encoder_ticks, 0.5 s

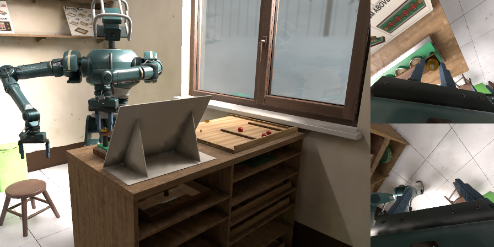R joints 47 82 -91 117 -118 55 -136, 281 -380 683, 0 0 -100, 0 -100 0, 110. L joints 91 -3 -92 41 -89 89 32, 591 2 905, 0 0 -100, -20 -98 0, 37. Torso joints 337. Base. Camera 1866 144 1244, -96 14 -25, 15 99 2
2586,2986,1013,3378,702,2676,496,110,3079,2016,1007,2510,1040,3064,2410,37,337,0,0,2048

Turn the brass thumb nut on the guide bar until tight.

2586,2986,1013,3378,702,2676,496,110,3079,2016,1007,2510,1040,3064,2410,31,337,0,0,2048
